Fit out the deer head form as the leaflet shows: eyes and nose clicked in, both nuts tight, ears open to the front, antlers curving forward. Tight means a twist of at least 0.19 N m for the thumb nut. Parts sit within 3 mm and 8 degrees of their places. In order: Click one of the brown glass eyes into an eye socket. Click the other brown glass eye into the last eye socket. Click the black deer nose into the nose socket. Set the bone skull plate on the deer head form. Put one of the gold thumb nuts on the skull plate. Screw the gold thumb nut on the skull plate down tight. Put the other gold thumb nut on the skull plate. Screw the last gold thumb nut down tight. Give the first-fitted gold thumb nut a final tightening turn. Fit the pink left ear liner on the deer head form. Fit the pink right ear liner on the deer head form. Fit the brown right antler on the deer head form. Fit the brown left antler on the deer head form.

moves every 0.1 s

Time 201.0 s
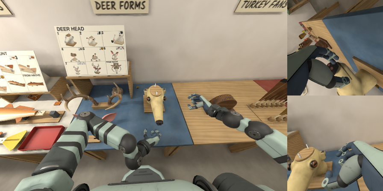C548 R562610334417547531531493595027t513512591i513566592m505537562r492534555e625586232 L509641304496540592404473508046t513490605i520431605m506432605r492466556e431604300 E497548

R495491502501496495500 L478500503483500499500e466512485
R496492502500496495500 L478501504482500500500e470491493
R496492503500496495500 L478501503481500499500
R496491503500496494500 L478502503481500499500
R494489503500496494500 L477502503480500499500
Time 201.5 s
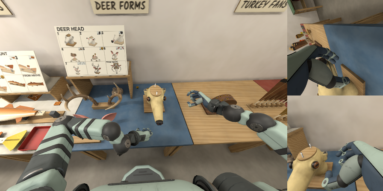C548 R560606336420555525524490597027t513512591i513566592m505537562r492534555e625583237 L498643305497568574404478516046t513490605i520431605m506431605r492466556e413602294 E497548

R494489502500496494500 L477502504480500499500
R495490502500496495500 L477502504480500499500
R496491502500496495500 L477501504480500499500
R495491503500496494500 L478500505480500498500e480493487
R494491503500496494500 L481497505482497498500
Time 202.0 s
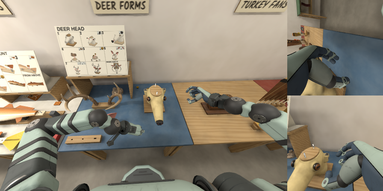C548 R559601338424563519516488598027t513512591i513566592m505537562r492534555e626579243 L486644308498589545403487522046t513490605i520431605m506431605r492466556e399595287 E497548

R494490503500496495500 L483494505485493498500
R495489503500496495500 L488486506489489497500
R496490502500496494500 L492481507491485496500
R496490502501496494500 L494477507492482496500
R495491502501496494500 L493477508493482497500
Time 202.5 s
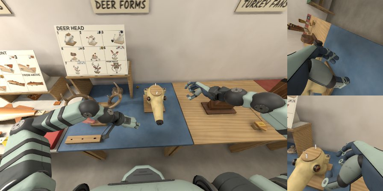C548 R557596340430570514507487599027t513512591i513566592m505537562r492534555e625574249 L481637311497597525400496503046t513490605i520431605m506431605r492466556e395589285 E497548

R495492502500496494500 L492476508493482497500e497489499
R494492503500496495500 L492476508493482497500
R493492504500496495500 L493476507493482496500
R493493503500496495500 L494477507493482496500
R494494503500496494500 L494477507493482497500e498480500
